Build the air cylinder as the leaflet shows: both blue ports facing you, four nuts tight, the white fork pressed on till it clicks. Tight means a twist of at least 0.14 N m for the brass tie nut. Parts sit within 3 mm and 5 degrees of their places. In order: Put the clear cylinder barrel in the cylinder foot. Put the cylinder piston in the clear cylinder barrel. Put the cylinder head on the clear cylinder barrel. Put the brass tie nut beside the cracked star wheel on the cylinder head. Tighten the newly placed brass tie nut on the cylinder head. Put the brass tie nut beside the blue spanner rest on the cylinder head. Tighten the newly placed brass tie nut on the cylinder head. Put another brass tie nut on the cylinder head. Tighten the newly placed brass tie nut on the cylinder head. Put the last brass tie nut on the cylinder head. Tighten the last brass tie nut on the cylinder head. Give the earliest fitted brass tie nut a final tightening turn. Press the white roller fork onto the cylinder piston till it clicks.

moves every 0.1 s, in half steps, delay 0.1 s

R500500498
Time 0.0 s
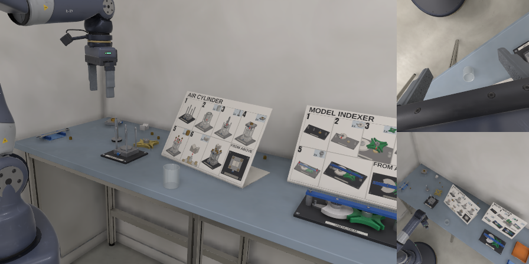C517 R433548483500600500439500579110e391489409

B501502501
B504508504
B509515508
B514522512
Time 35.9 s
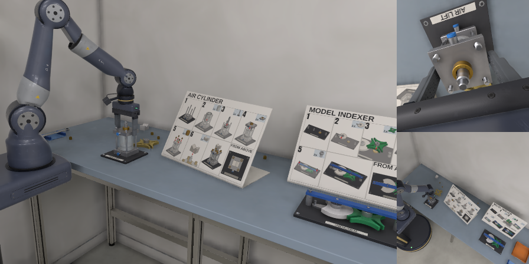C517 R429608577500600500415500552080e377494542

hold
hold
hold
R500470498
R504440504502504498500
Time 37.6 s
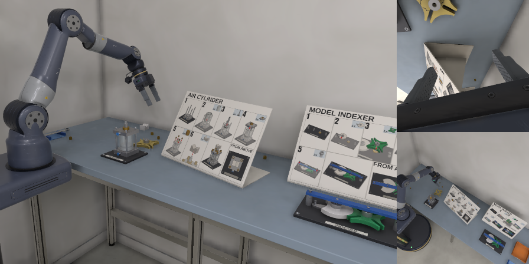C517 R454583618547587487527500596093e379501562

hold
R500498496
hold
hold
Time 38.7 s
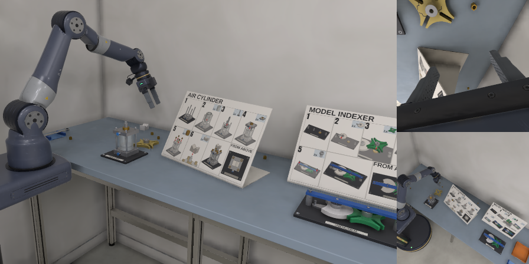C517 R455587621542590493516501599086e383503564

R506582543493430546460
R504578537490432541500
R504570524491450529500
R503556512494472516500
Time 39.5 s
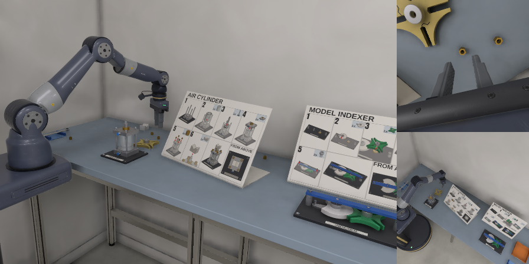C517 R457616633500600500447500585032e403524578

hold
hold
R500520498
R500542496500498500500
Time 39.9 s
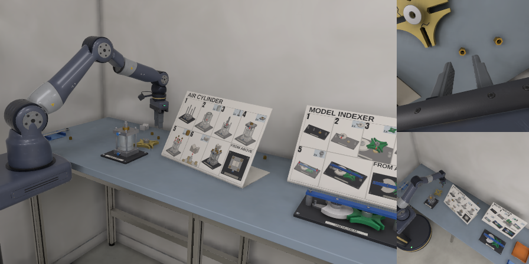C517 R457616633500600500447500585032e403524578

R500552496500496500500
R500548498
R500540498
R498528498
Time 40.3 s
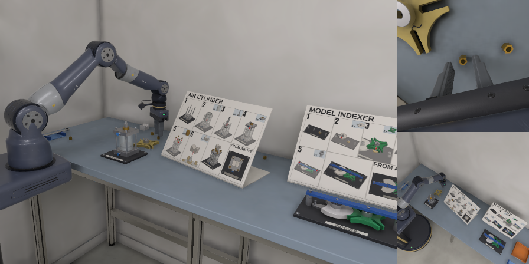C517 R457626633500600500446500584032e405528580

R498516498
hold
hold
R500498498500500500468
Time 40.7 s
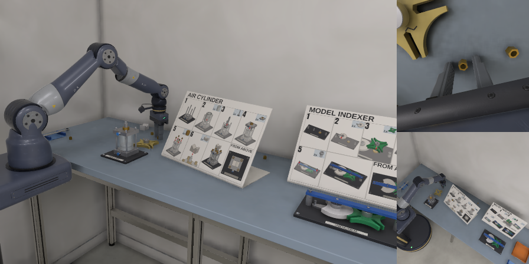C517 R457631633500600500446500584032e406530581

hold
hold
R498500500
hold
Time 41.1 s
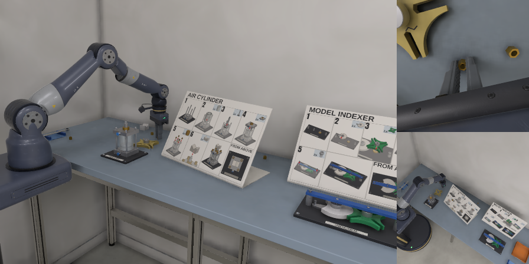C517 R457631633500600500446500584013e406530581

hold
hold
hold
R500468498
R498436496500494500500
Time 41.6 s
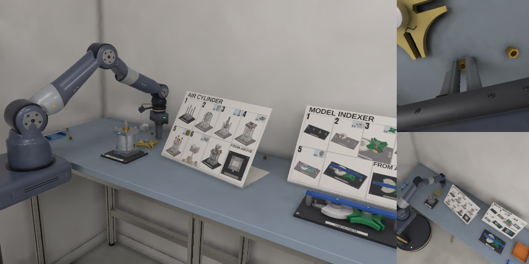C517 R457630633500600500446500584012e406530581

R490410483500474500500
R483402472500454500500
R476420461500434500500
R472446455500420500500
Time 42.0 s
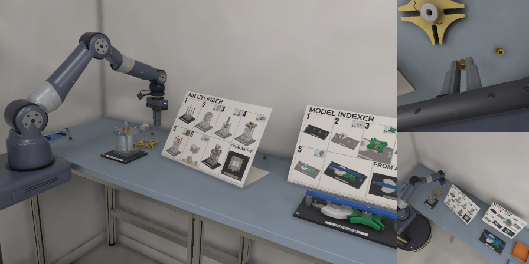C517 R455611629500600500426500568012e401520575

R471464453500416502500
R469474453500416502500
R469480451500414500500
R469480451500414500500
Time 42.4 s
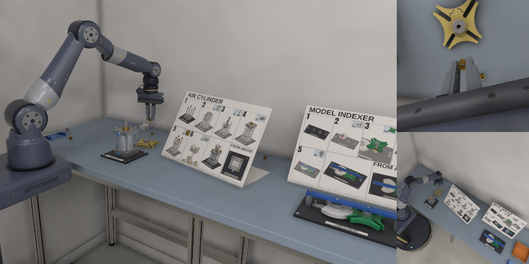C517 R448604619500600500401500510012e394510567

R471480453500414500500
R471480453500416500500
R469480453500416500500
R471480453500416500500
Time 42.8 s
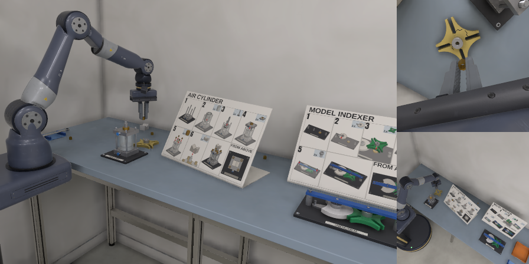C517 R441600608500600500415500447012e387502559

R471480453500416500500
R471480453500416500500
R469480451500412500500
R469480453500414500500
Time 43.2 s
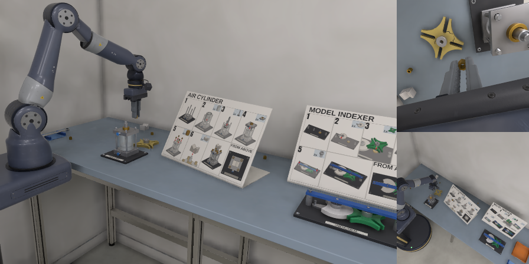C517 R435596598500600500464500407012e380497551

R469480453500414500500
R472484455500420500500
R478496464500434500500
R484508474500454500500
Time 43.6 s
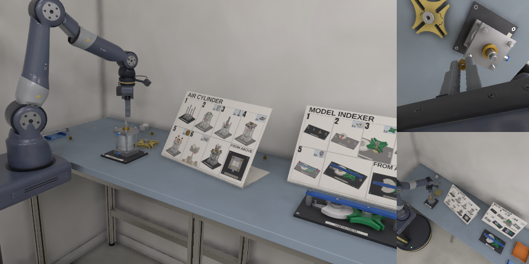C517 R428592588500600501526501403012e372493542

R493512487498476500500
R498510496
hold
hold
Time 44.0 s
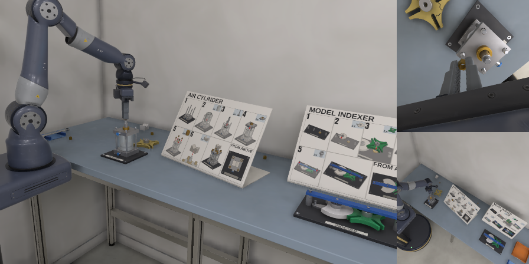C517 R427595586500600500541500409012e371492541

R498500498502500500500
hold
R500498500
R502502500
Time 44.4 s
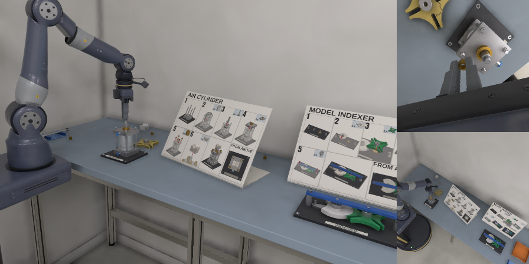C517 R427595586500600500541500409012e371492540

R500512500
R500522500
R500524500
R500520498
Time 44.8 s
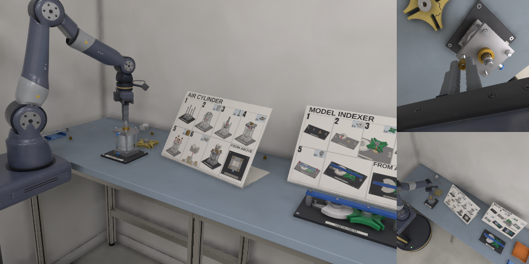C517 R427597586500600500541500409012e372493542

R500518498
R500514498500508500500
R500508500500546500500
R500502500500586500500
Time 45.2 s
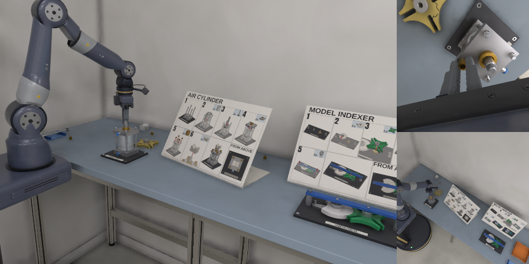C517 R427602586500600500534500406012e374493543

R502500500500604500500
R502500498498606500500
R502500498498610500500
R502500498500608500500
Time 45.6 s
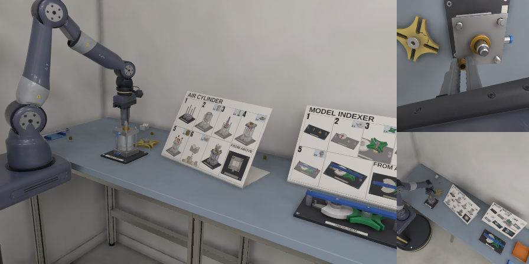C517 R427602586500600500467500406012e374493543

R502500498500608500500
R502500498498610500500
R502500498498608500500
R500500498500606500500
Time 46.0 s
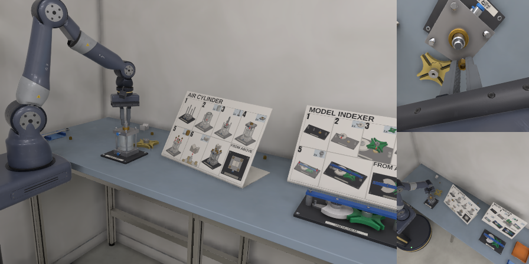C517 R427602586500600500405500470012e374493543

R500500496500608500500
R500500496500610502500
R500500496498610502500
R500500496498610500500
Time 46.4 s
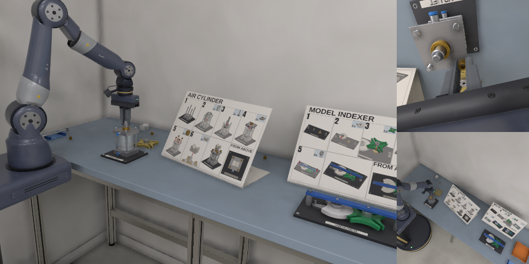C517 R427602586500600501413500550012e374493543

R500500496500608500500
R500500498500608500500
R498500498498608500500
R498500498500608500500
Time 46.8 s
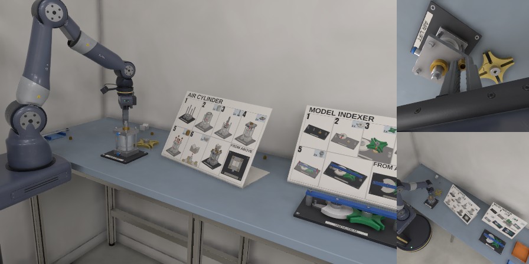C517 R427602586500600500469500595012e374493543

R498500498500608500500
R498500498500608502500
R498500498500606502500
R498500498500608500500
